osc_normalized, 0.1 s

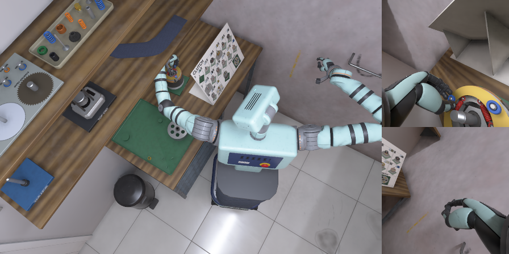R 441 -316 1163, 26 2 -97, 96 9 26, 0, tips 28 65 80, 24 92 102, 4 34 54. L 544 486 959, 0 0 -100, -86 51 0, 12, tips 13 -26 105, 20 -51 106, 6 -50 106. Base. Camera -359 153 2351, 33 12 -93, 12 -99 -8

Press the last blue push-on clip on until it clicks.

[-0.001, -0.002, 0.000, 0.000, 0.000, 0.000, 1.00, 0.000, 0.000, 0.000, 0.000, 0.000, 0.000, 0.000, 0.000, 0.000, 0.000, 0.000, 0.000, 0.000, 0.000, 0.000, 0.61, 0.000, 0.015, 0.001, 0.000, -0.008, 0.001, 0.000, -0.008, 0.001, 0.000, 0.000, 0.000]
